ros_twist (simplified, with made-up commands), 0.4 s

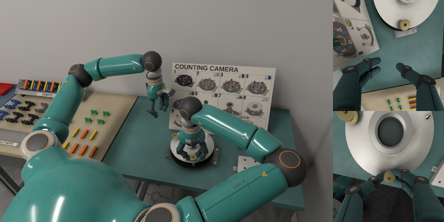R 419 -112 79, 1 0 -100, 61 -79 1, 18, tips 0 -18 145, 12 16 146, -12 18 147. L 512 101 141, 0 0 -100, -100 -4 0, 33, tips 0 26 145, 12 -25 147, -12 -25 147. Base. Camera -59 -406 789, 59 48 -65, 57 -82 -9

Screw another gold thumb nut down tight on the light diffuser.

right_twist: {linear: {x: 0.003, y: 0.000, z: -0.001}, angular: {x: 0.01, y: -0.01, z: -1.91}}
right_gripper: {position: 0.002}
right_thumb: {thumb_x: 0.000, thumb_y: 0.008, thumb_z: -0.004}
right_index: {index_x: 0.000, index_y: -0.007, index_z: -0.002}
right_middle: {middle_x: 0.000, middle_y: -0.009, middle_z: -0.003}
left_twist: {linear: {x: 0.000, y: 0.000, z: 0.000}, angular: {x: 0.00, y: 0.00, z: 0.00}}
left_gripper: {position: 0.033}
left_thumb: {thumb_x: 0.000, thumb_y: 0.000, thumb_z: 0.000}
left_index: {index_x: 0.000, index_y: 0.000, index_z: 0.000}
left_middle: {middle_x: 0.000, middle_y: 0.000, middle_z: 0.000}
cmd_vel: {linear: {x: 0.000, y: 0.000}, angular: {z: 0.000}}
